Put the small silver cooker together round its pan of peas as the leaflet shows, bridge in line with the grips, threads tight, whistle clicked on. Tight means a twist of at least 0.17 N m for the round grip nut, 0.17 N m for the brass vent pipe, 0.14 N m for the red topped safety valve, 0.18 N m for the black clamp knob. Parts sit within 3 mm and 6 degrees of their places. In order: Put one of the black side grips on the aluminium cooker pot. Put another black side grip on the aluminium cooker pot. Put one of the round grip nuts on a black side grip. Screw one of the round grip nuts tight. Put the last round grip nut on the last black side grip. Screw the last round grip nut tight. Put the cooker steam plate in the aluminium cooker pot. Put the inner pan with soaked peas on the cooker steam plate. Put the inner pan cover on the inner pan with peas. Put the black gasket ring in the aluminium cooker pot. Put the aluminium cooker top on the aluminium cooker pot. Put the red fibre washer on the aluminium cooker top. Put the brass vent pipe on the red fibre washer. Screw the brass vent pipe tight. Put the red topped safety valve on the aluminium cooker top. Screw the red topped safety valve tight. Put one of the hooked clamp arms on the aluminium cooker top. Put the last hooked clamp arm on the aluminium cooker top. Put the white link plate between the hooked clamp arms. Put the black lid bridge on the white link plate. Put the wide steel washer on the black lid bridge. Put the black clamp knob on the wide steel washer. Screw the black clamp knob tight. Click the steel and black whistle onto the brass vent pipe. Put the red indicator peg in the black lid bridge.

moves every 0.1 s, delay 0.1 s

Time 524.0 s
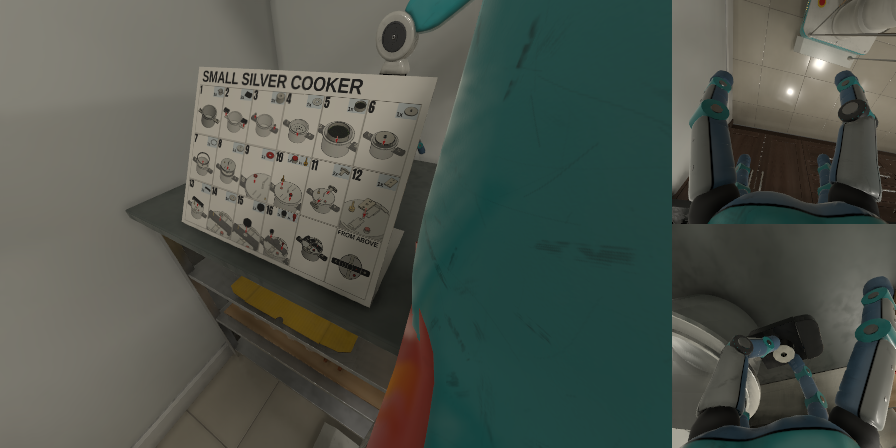C538 R527550381500600501498501400018t500485622i591500612m500516623r413500616e579455352 L413532193500600499587501550126t500573623i573500623m500427623r427500623e405465122 E440538

Ri494500504
R500499500500502500500i494500504r505500503
R500499500500514500500i494500504
R500498500500529500500i494500503
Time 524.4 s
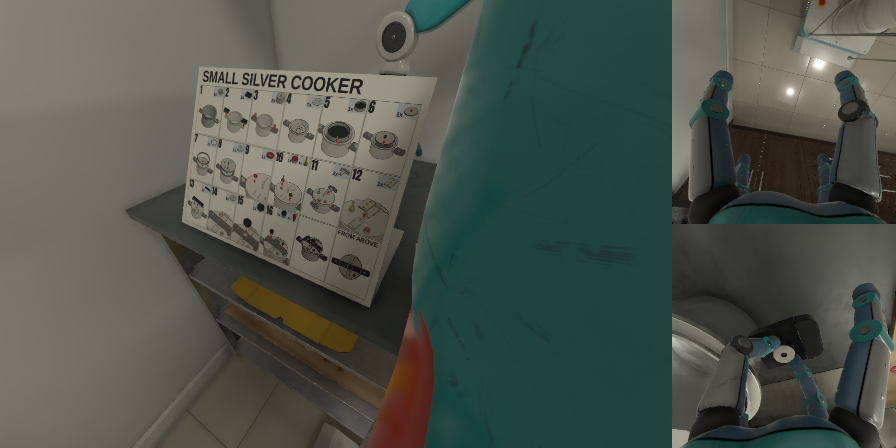C538 R527550381500600501494501400018t500485622i585500616m500516623r416500618e579455352 L413532193500600499587501550126t500573623i573500623m500427623r427500623e405465122 E440538

R500498500500537500500i494500503r504500502
R500498500500538500500i495500503
R500498500500538500500
R500498499500536500500i497500502r503500501
